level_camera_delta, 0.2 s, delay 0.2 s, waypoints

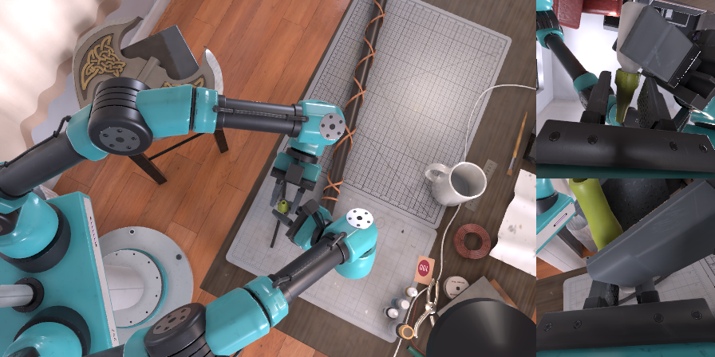R 38 952 157, -75 38 54, 58 -1 81, 20. L 38 896 162, -33 38 -86, 93 0 -36, 34. Camera 1081, 0 97 24, 100 0 0

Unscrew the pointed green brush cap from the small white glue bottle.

R500499501500496500480 L501498498499505500500
